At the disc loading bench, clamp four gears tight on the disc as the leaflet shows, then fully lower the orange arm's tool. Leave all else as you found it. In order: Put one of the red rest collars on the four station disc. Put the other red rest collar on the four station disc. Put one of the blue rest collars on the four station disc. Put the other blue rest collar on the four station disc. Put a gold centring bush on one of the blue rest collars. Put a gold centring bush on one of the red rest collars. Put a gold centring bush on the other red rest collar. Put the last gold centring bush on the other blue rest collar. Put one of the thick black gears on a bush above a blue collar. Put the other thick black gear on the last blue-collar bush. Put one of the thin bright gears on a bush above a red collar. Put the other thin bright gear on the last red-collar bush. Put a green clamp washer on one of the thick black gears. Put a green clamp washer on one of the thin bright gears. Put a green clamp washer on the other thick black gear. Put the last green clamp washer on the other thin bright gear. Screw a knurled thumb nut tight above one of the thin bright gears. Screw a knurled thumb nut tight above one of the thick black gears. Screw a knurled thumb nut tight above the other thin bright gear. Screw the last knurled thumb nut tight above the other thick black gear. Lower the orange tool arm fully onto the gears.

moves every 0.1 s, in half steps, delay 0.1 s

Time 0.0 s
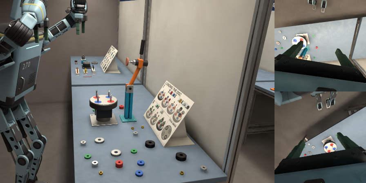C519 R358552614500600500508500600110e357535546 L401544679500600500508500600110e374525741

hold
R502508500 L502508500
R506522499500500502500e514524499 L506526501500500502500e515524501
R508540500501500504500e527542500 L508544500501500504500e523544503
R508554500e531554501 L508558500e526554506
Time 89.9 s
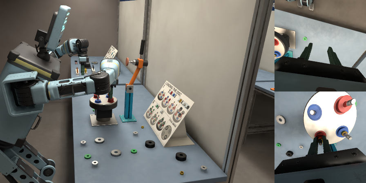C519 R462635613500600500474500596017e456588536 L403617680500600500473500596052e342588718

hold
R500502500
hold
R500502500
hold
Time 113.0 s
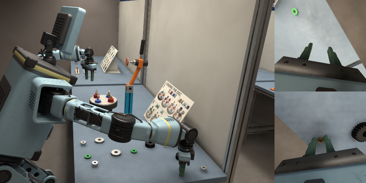C519 R559678488500600500513500599028e488609462 L412634701500600500421500561052e337590684

R500500500
R500500500500500500493
hold
hold
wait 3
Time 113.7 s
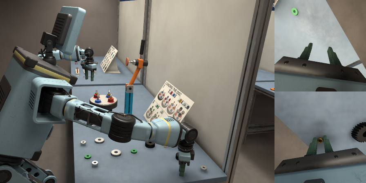C519 R559679488500600500514500599021e488609463 L412634701500600500421500561052e337590684

R500500500500500500479
hold
hold
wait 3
R500484498
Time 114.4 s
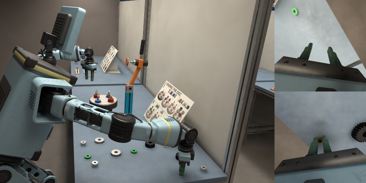C519 R559679488500600500514500599017e488609463 L412634701500600500421500561052e337590684

R500464498
R497444503
R488432511
R473426527
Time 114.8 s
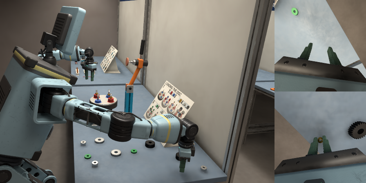C519 R559672488500600500514500599017e487606461 L412634701500600500421500561052e337590684

R460428540
R450438549500496500500
R443450556500492502500
R440462561500492502500
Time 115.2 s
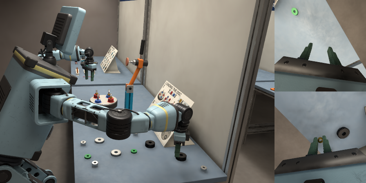C519 R551656496501600500512500599017e485602456 L412634701500600500421500561052e337590684

R439470564500492502500e497486495
R435474565500492502500
R433474565500492502500
R435474565500492500500
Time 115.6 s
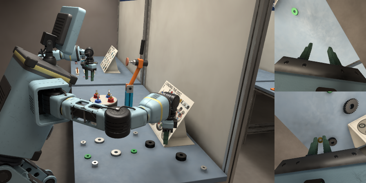C519 R538649510500600500506500600017e484599454 L412634701500600500421500561052e338590684

R437474564500492500500
R436474562500492502500
R436470562500490502500
R435470563500490500500
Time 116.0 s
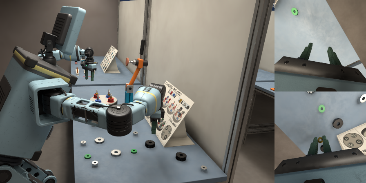C519 R524644523500600500500500600017e486598457 L412634701500600500421500561052e338590684

R435470563500492500500e516484535
R436470562500492502500
R437472564500492502500
R437472564500492500500
